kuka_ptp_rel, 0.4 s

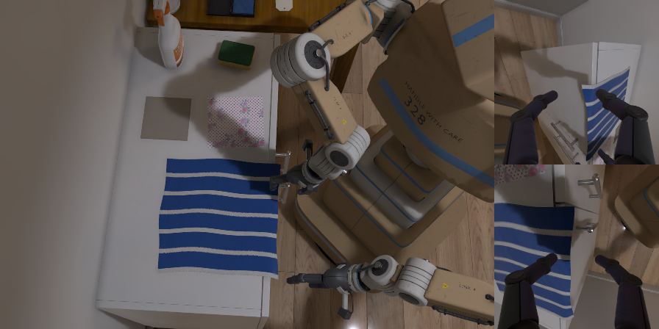R joints 117 1 -120 106 -71 5 56, 401 -156 28, 23 -22 -95, -67 67 -32, 60, tips 0 -39 146, 0 38 147. L joints 98 21 -113 94 -30 -16 -67, 535 41 29, 48 -48 -73, 52 -52 68, 60, tips 0 39 146, 0 -38 147. Torso joints 401. Camera 755 81 1331, -23 -26 -94, -75 67 0

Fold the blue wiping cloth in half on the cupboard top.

R: PTP_REL {A1 -2.00, A2 -11.68, A3 -7.82, A4 11.68, A5 -4.76, A6 -10.20, A7 22.29}
R: GRIP(59.5)
L: PTP_REL {A1 -4.87, A2 -10.34, A3 -0.09, A4 -13.94, A5 1.78, A6 2.15, A7 -1.49}
L: GRIP(60.1)
SET_torso({t1 -1.3})
